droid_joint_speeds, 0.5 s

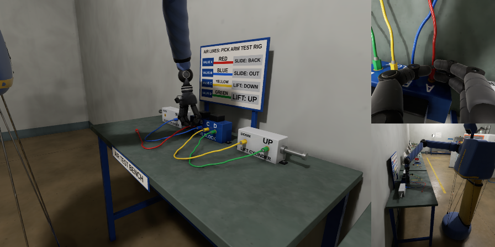R joints 96 22 -126 80 -66 5 56, 866 -220 50, 0 -17 -99, -3 98 -17, 4, tips 0 -15 160, 15 10 161, -15 12 162. Torso joints 846. Base. Camera 201 -1026 336, 60 76 -25, 79 -62 0

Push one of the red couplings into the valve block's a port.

[-0.01, -0.03, -0.01, -0.08, 0.01, 0.03, -0.07, 1.00, 0.000, 0.000, 0.000, 0.000, 0.000, 0.000, 0.000, 0.000, 0.000, 0.000, 0.000, 0.000, 0.000]
